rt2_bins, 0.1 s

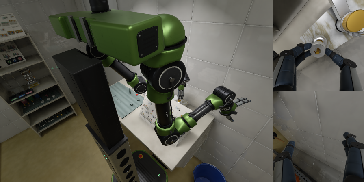R 539 -437 294, 78 -37 -50, 51 -9 86, 126, tips 0 -75 146, 12 74 147, -12 74 147. L 597 -12 136, -7 -5 -100, 73 68 -8, 33, tips 0 25 145, 12 -26 146, -12 -25 146. Base. Camera -224 -472 939, 48 63 -61, 73 -67 -12

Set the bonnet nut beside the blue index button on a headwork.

0 128 128 128 128 128 128 0 128 128 128 128 128 128 128 128 128 128 128 129 127 128 152 218 128 128 128 128 128 128 128 128 128 128 128 128
